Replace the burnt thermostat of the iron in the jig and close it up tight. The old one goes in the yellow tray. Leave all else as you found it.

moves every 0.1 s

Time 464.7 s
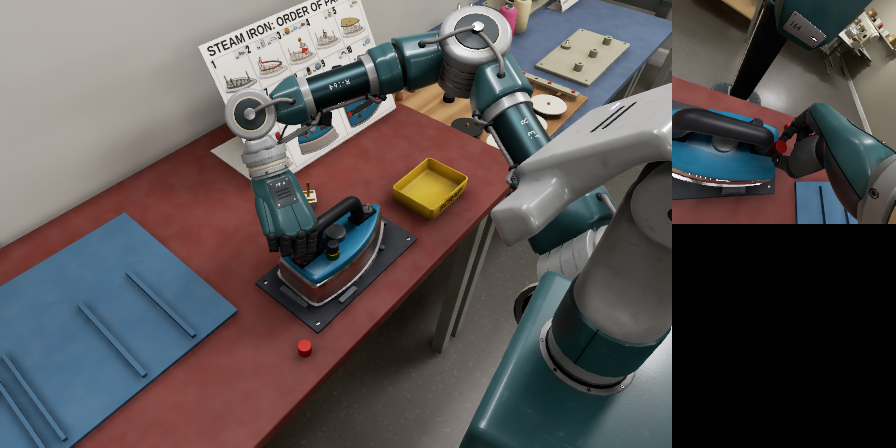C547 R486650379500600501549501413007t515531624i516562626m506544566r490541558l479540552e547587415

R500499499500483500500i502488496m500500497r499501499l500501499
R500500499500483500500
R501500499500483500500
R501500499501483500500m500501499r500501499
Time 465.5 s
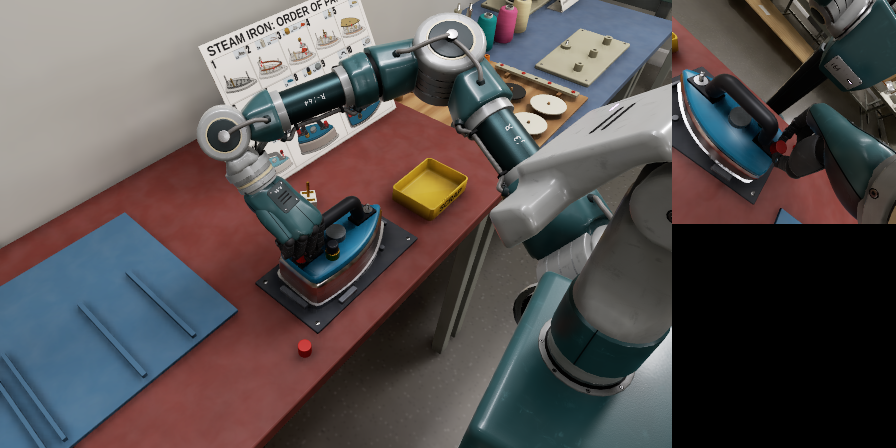C547 R486650378500600500586500449007t515531624i516561625m507545562r490542556l478541551e538588411

R501500499501483500500
R500500499500483500500
R500500499500483500500
R500500499501485500500
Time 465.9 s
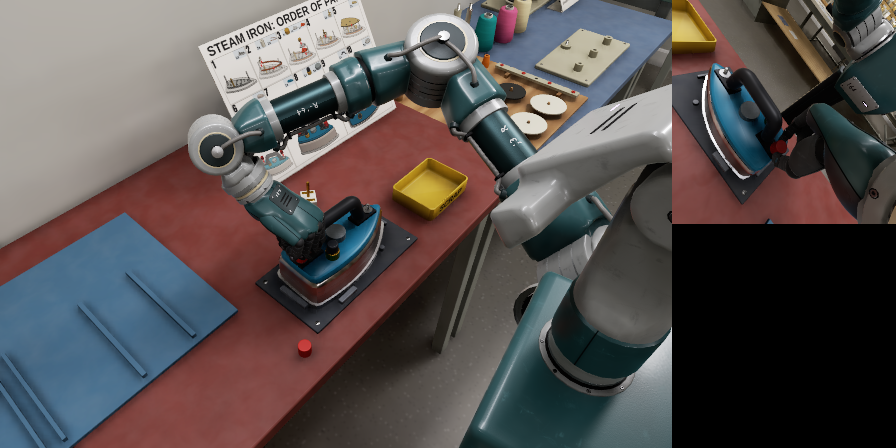C547 R486650378499600500596500473007t515531624i516562625m507545562r490542556l478541551e535587408

R500500499501491500500
R500500499500497500500
hold
hold
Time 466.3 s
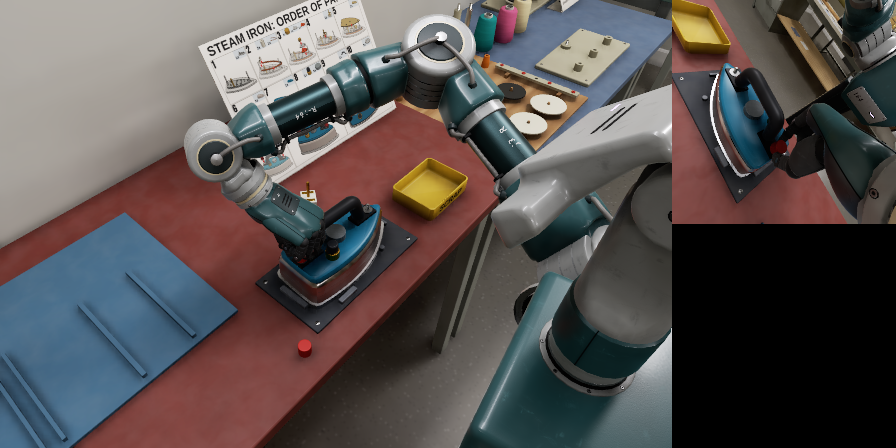C547 R486650378500600500598500481007t515531624i516562625m507545562r490542556l478541551e534587408

Rt501507498i501492498
Rt500502500i500498500
Rt500499500i500501500
Rt500498500i500501500
Rt500498500i500501500
Rt500497500i500502500
Ri500503499
R501499498
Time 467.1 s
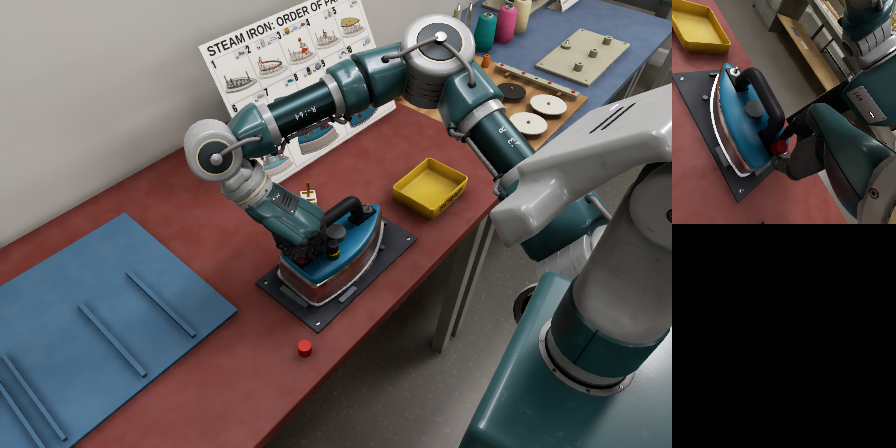C547 R486651379500600500598500480014t515527624i516566625m507545562r490542556l478541551e534587408

Ri500502500m500499504r500500503l500499502
Rt500499500m500498507r500499504l501498505
Rm500498507r500497504
Ri499500500m500500506r500499505l500499502
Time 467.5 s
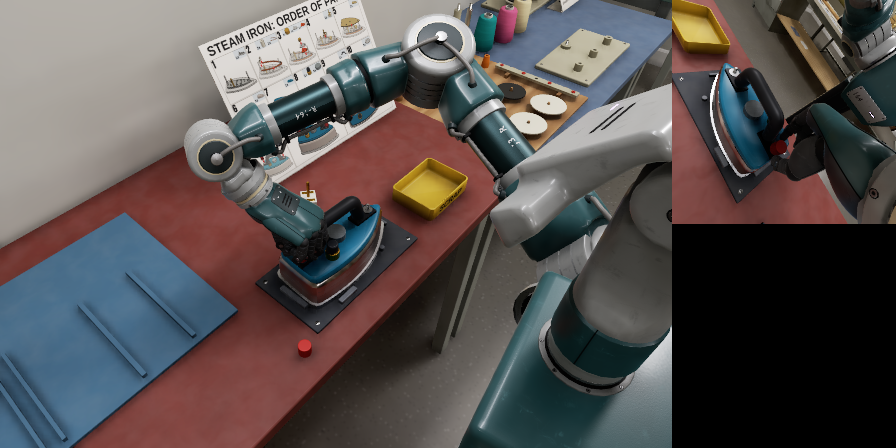C547 R486650378499600500598501480014t515526624i516568626m507543570r490540561l479539556e534587408

R500500499500502500500m500500505r500499505l500500502
R500500499500509500500m500500502r500500504
R500500499500515500500m500500502
R500499499500517500500r500500501l500500502
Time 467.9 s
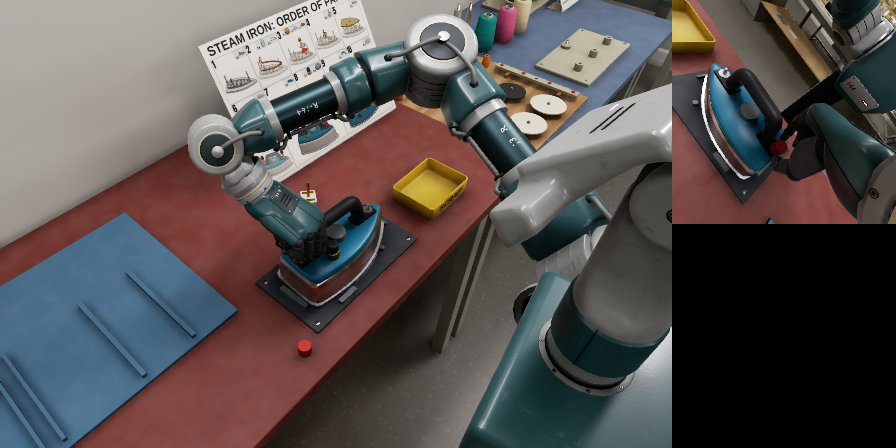C547 R486651379500600500594500466014t515526624i515568625m507543573r490540565l479539557e535587409

R500499499500517500500r500500501
R500499499500517500500
R500499498500517500500
R500500498500518500500e509498504
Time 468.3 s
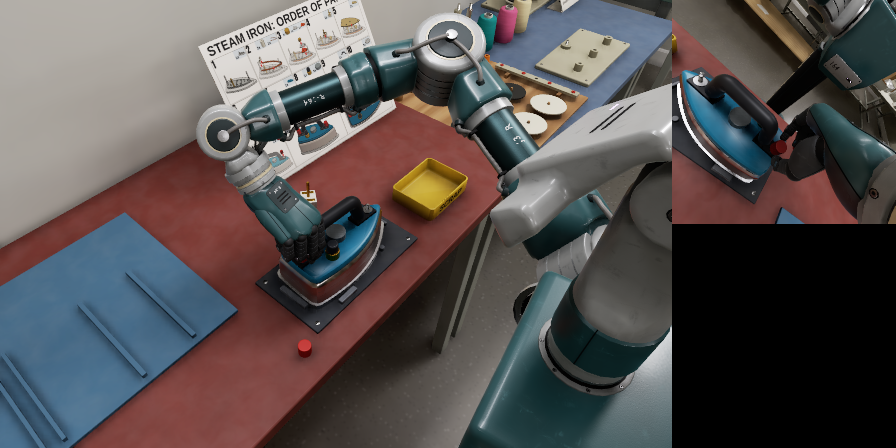C547 R486650378500600500582500443014t515526624i515568625m507543574r490540566l478539559e538587411

R500500499500518500500l501500501
R500500499500517500500
R501499499500517500500
R501499499500517500500
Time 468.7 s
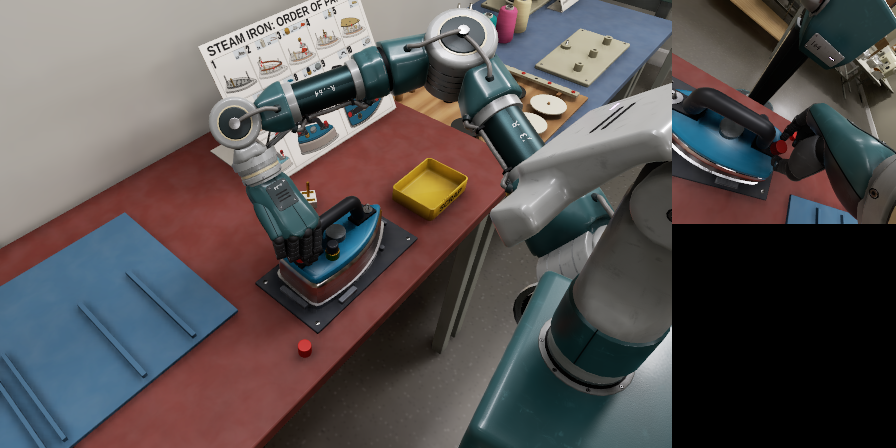C547 R486650379500600500564500423014t515526624i515568625m507543574r490540566l479539560e543587413

R500499499500517500500
R500500498500517500500
R500500498500517500500
R501499499500517501500
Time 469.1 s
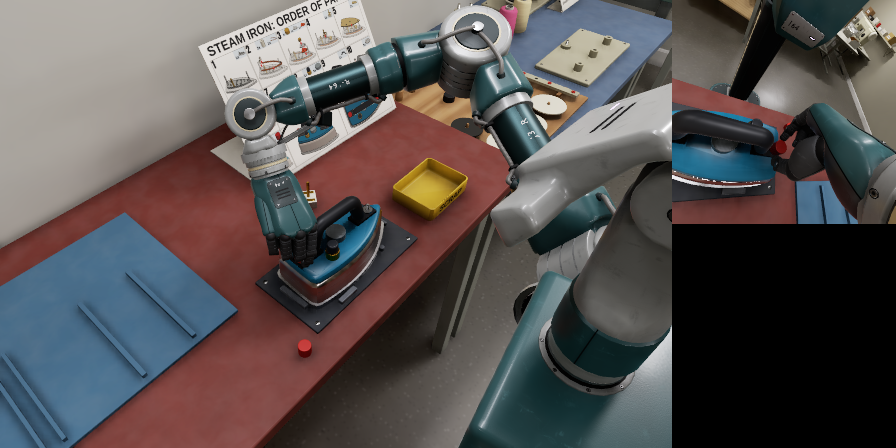C547 R486650378501600500542500409014t515526624i515568625m507543574r490540566l479539560e548587415

R501499499500515500500
R500500499500509500500
R500500499
hold
hold
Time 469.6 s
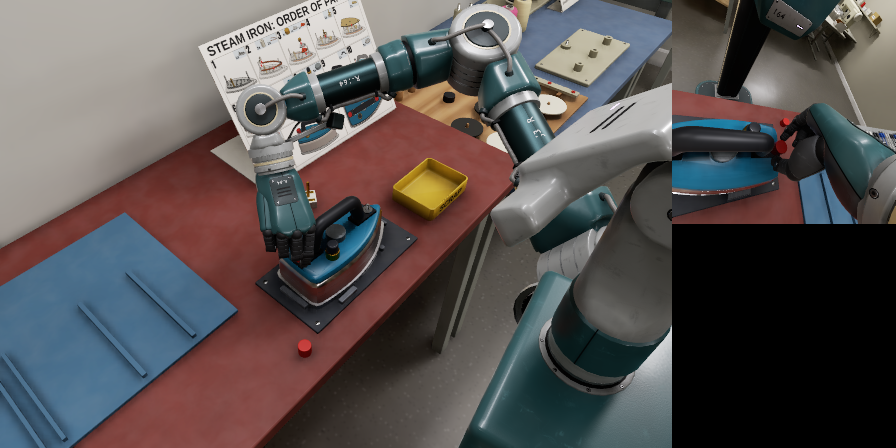C547 R486650379500600500532500405014t515526624i515568625m507543574r490540566l479539560e552587416

Rt500503500i500496500
Rt500504500i500495500
Rt500504500i500494500
Rt500504500i501494500
